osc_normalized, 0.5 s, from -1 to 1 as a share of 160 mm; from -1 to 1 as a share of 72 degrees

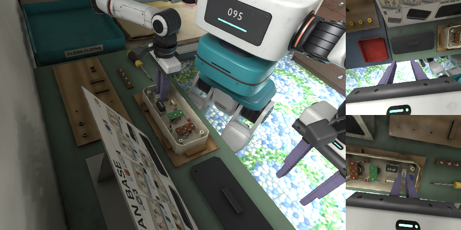R 326 -101 41, 0 0 -100, -33 -95 0, 15. L 438 360 189, 0 0 -100, -33 -94 0, 50. Base. Camera 765 289 583, -54 -40 -74, -67 74 9

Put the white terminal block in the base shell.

[-0.001, -0.001, -0.012, 0.000, 0.000, 0.000, 1.00, 0.000, 0.000, 0.000, 0.000, 0.000, 0.000, 0.22, 0.000, 0.000, 0.000]
